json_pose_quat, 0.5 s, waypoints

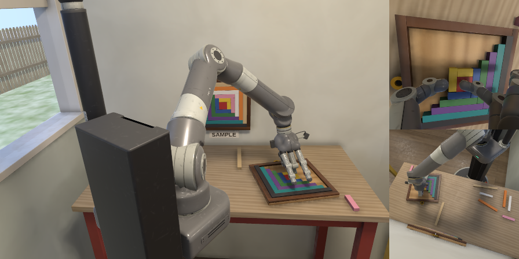R 658 -36 888, -1 -20 -98, -67 -72 15, 22, tips 0 -24 158, 30 123 159, 0 21 161, -30 122 159. Base. Camera -383 -481 1573, 66 63 -40, 67 -74 -6
{"arm": {"position": [0.658, -0.036, 0.888], "rotation": [0.096, 0.927, -0.360, 0.034], "gripper": 0.022, "thumb": [0.000, -0.024, 0.158], "index": [0.030, 0.123, 0.159], "middle": [0.000, 0.021, 0.161], "ring": [-0.030, 0.122, 0.159]}, "base": [0.000, 0.000, 0.000]}

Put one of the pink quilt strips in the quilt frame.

{"arm": {"position": [0.651, -0.092, 0.911], "rotation": [0.079, 0.975, -0.202, 0.051], "gripper": 0.021, "thumb": [0.000, -0.023, 0.158], "index": [0.030, 0.124, 0.157], "ring": [-0.030, 0.125, 0.157]}}
